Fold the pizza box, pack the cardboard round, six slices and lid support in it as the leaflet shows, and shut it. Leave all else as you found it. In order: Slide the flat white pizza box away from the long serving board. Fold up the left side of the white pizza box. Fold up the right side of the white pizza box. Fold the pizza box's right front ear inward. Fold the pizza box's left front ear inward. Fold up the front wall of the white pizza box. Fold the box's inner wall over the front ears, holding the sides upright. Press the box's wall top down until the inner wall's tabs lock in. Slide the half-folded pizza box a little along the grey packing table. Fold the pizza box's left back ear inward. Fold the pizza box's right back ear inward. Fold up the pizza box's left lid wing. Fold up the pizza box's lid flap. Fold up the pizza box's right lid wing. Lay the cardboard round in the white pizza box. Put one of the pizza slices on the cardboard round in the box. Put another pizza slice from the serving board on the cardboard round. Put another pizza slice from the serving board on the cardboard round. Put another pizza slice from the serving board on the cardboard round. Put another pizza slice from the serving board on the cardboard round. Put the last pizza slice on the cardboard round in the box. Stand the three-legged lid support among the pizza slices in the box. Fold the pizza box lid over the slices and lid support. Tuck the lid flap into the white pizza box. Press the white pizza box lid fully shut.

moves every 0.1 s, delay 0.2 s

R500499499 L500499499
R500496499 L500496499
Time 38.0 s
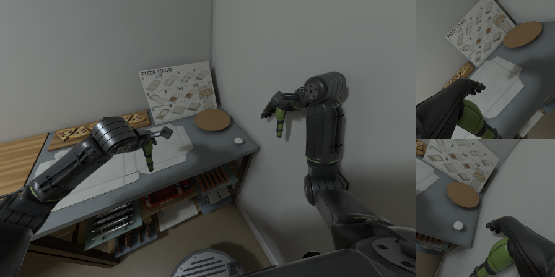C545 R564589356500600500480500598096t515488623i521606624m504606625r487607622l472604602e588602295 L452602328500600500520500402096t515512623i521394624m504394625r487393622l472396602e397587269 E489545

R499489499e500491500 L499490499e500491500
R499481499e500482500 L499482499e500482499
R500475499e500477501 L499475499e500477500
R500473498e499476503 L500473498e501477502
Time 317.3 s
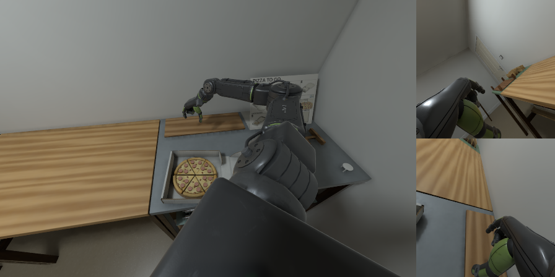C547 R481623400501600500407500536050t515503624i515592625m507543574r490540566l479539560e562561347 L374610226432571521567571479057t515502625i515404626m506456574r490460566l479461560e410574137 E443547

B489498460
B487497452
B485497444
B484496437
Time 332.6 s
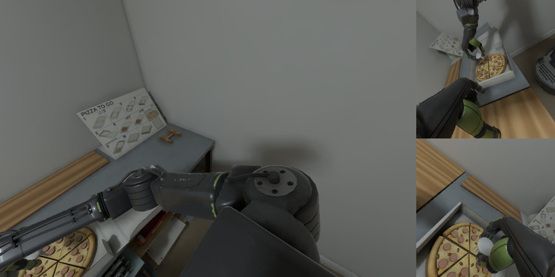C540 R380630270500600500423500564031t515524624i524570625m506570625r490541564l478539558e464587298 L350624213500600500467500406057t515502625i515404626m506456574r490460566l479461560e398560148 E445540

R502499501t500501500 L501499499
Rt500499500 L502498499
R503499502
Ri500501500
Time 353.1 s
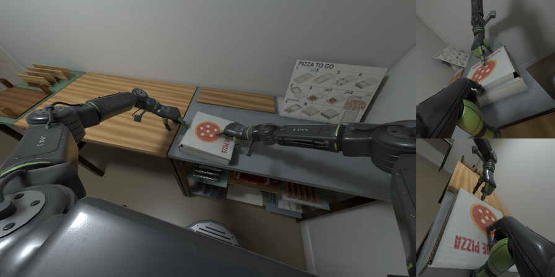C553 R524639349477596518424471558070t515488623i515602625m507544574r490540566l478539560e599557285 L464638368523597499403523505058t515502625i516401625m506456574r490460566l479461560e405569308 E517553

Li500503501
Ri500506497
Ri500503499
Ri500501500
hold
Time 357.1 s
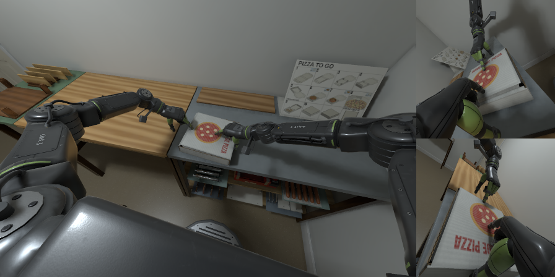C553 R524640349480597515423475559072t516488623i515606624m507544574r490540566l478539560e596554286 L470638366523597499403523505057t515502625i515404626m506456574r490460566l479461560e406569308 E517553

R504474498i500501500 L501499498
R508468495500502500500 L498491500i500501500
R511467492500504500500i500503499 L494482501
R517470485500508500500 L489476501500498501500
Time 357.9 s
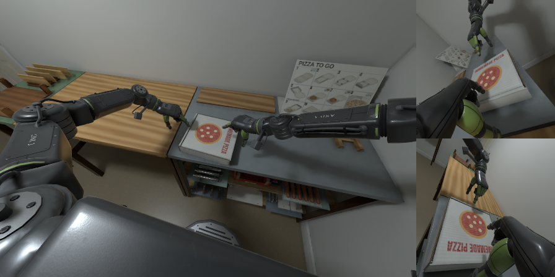C553 R533620342483597519433475570071t516488623i515605624m507544574r490540566l478539560e606532277 L464629366521598500402521500056t515502625i515405626m506456574r490460566l479461560e398562304 E517553

R523482473500517500500e516483477 L469470491499486505500
R524482472500516500500e521491473 L469470491499486505500
R523483474500515500500e522497473 L472472491499488505500
R515490484500509500500e513500484 L483482493500493503500
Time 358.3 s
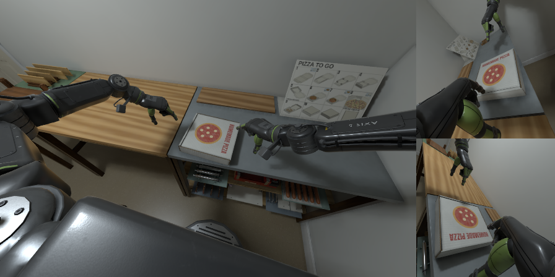C553 R544612330488597523454474585071t516488623i515605624m506544574r490540566l478539560e615525266 L450616362513599502403513479056t515502625i515405626m506456574r490460566l479461560e387554292 E517553

R505497494 L495493497500497501500
hold
R500500501
hold
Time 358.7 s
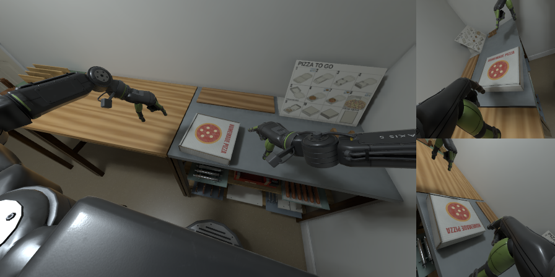C553 R549609325490597524463474589071t516488623i515605624m507544574r490540566l478539560e618525262 L443610361509600503405509470056t515502625i515405626m506456574r490460566l479461560e384552288 E517553

hold
R501498497
hold
hold
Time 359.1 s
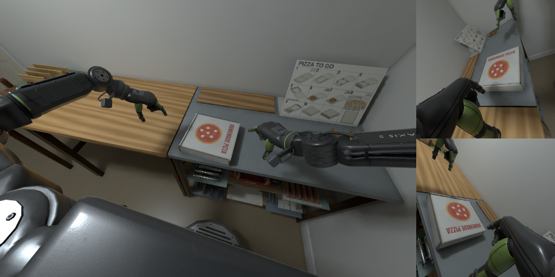C553 R549609325490597524463474589071t516488623i515605624m507544574r490540566l478539560e619525262 L443610361509600502405509470056t515502625i515405626m506456574r490460566l479461560e384552288 E517553

L500499499
hold
hold
hold
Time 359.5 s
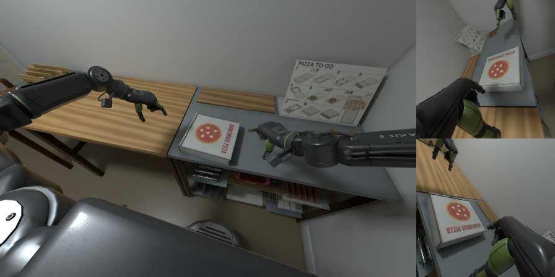C553 R549608325490597524463474589071t516488623i515605624m506544574r490540566l478539560e619525262 L443610361509600503405509470056t515502625i515405626m506456574r490460566l479461560e384552288 E517553

hold
hold
hold
hold
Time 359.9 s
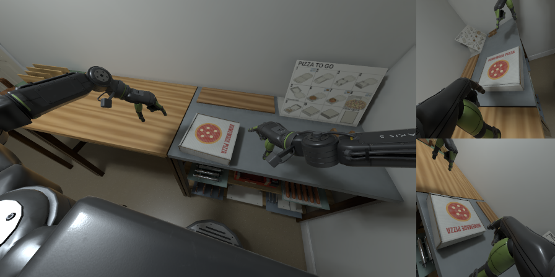C553 R549608325490597524463474589071t516488623i515605624m506544574r490540566l478539560e619525262 L443610361509600503405509470056t515502625i515405626m506456574r490460566l479461560e384552288 E517553

hold
hold
hold
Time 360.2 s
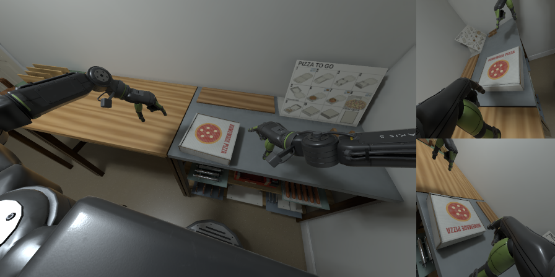C553 R549608325490597524463474589071t516488623i515605624m507544574r490540566l478539560e619525262 L443610361509600503405509470056t515502625i515405626m506456574r490460566l479461560e384552288 E517553

hold
hold
hold
hold
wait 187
done
